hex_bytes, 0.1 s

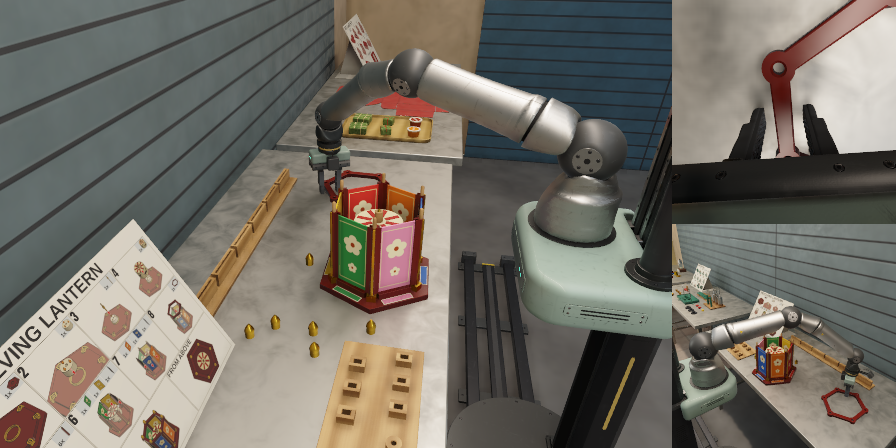R -21 679 1335, 0 100 0, 96 0 28, 37. Base. Camera 1514, 0 52 86, 100 0 0

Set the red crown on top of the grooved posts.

800800800800800800FFF800800800
